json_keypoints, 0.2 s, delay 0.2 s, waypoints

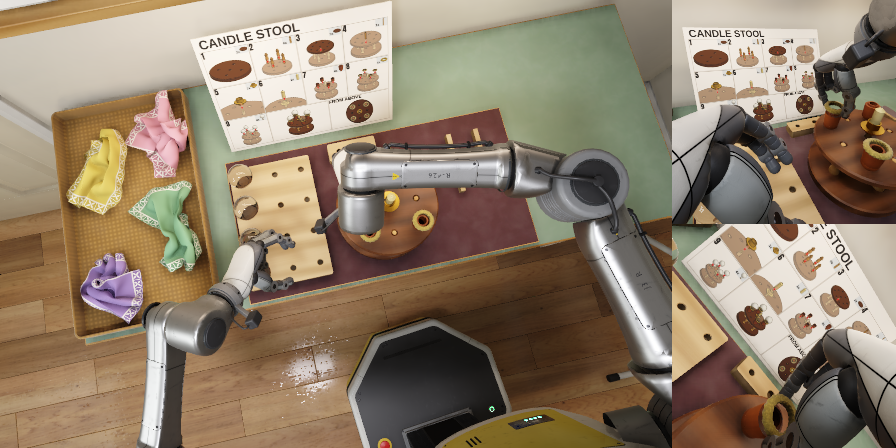R 663 94 169, -1 -26 -96, 100 3 -2, 24, tips 14 21 134, 16 74 136, 7 48 70, -11 46 61. L 530 283 192, -13 -60 -79, -98 20 0, 55, tips 13 -15 134, 26 -86 135, 7 -86 136, -11 -43 71. Base. Camera 423 217 1087, 17 -6 -98, -30 -95 0
{"right": {"points": [664.5, 125.4, 285.1, 640.8, 93.2, 169.9, 684.5, 94.7, 168.8], "thumb": [13.7, 20.8, 134.3], "index": [16.3, 73.9, 135.6], "middle": [7.2, 47.6, 69.6], "ring": [-10.8, 45.6, 61.5]}, "left": {"points": [544.7, 355.0, 286.5, 492.7, 290.3, 192.0, 566.5, 275.0, 191.9], "thumb": [12.7, -14.7, 134.1], "index": [25.8, -86.4, 135.1], "middle": [7.2, -86.2, 135.6], "ring": [-10.7, -43.3, 71.0]}, "base": [0.0, 0.0, 0.000]}

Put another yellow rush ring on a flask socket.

{"right": {"points": [664.2, 126.6, 279.2, 648.0, 94.1, 163.9, 677.8, 95.0, 163.3], "thumb": [14.6, 30.3, 132.5], "index": [17.3, 65.5, 133.7], "middle": [7.1, 47.6, 70.5], "ring": [-10.8, 45.7, 61.4]}, "left": {"points": [544.4, 354.7, 287.2, 492.7, 290.5, 192.3, 566.5, 275.2, 192.3], "thumb": [12.1, -14.6, 134.0], "index": [25.8, -85.7, 135.1], "middle": [7.2, -85.8, 135.5], "ring": [-10.7, -44.1, 70.6]}, "base": [-0.6, -0.4, 0.001]}
